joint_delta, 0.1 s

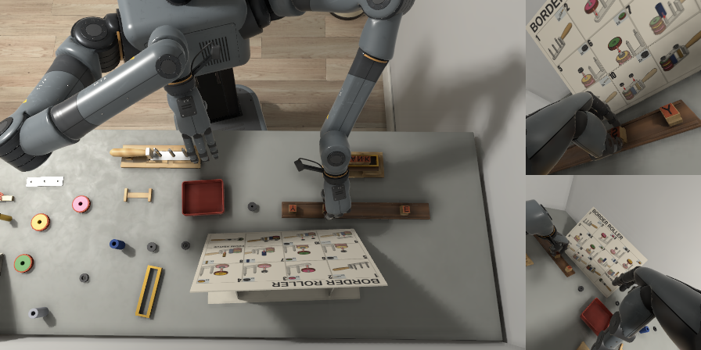R joints 92 56 -46 131 -98 108 -90, 345 -25 275, 0 0 -100, 100 0 0, 96, tips 17 -13 122, 29 106 123, 6 107 125, -18 107 121. L joints -60 144 30 118 37 -25 104, 558 249 36, 0 0 -100, -100 2 0, 5, tips 15 -31 123, 25 -60 125, 6 -44 68, -13 -40 60. Torso joints 587. Base. Camera 696 31 1107, -25 6 -97, 25 97 -1

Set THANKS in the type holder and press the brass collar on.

L512497494506509500493495t503487497i499513496m500500498r500499498 B500500500
